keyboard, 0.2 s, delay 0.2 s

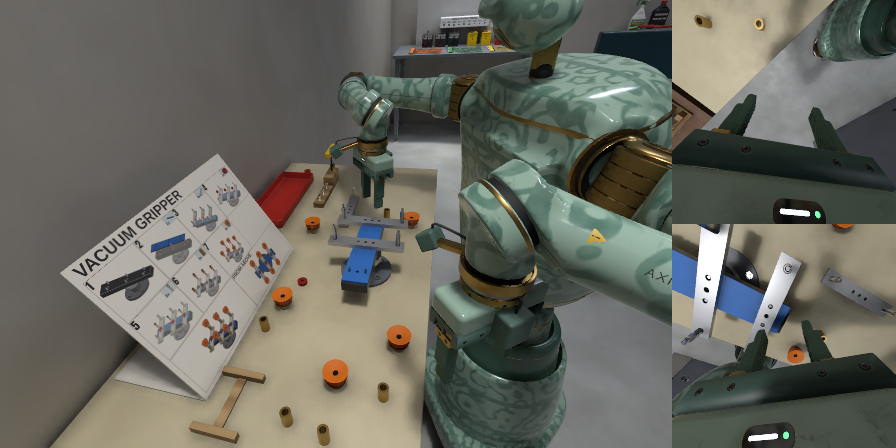R 59 435 761, -2 100 0, -42 -1 91, 48. L 140 384 268, 0 100 1, 93 0 38, 74. Base. Camera 566, -4 55 83, 100 7 0

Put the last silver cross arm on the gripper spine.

R> a6 f4 w26 q8
